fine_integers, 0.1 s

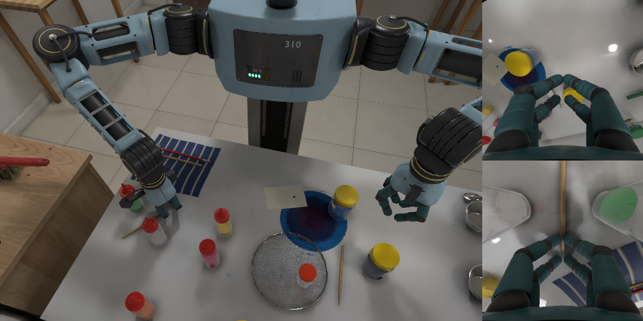R 395 -246 15, 0 0 -100, -65 -76 0, 3, tips 19 -10 131, 19 10 131, -19 10 131, -19 -9 131. L 389 290 163, 0 0 -100, 43 90 0, 0, tips 19 8 131, 19 -7 130, -19 -11 131, -19 11 131. Base. Camera 730 46 735, -58 -14 -80, -18 98 -4
39517,-24567,1493,-29448,10930,21,291,1902,-955,13083,1857,956,13087,-1857,951,13089,-1857,-931,13110,38867,28990,16344,-6948,-30638,5,0,1858,810,13123,1857,-676,13006,-1857,-1076,13109,-1857,1062,13108,0,0,0

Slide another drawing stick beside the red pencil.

39485,-24491,1384,-29448,10936,37,322,1945,-956,13027,1857,955,13024,-1857,944,13122,-1857,-954,13123,38865,28978,16353,-6949,-30630,5,48,1858,852,13086,1857,-547,12995,-1857,-1092,13118,-1857,1086,13116,17,9,-3
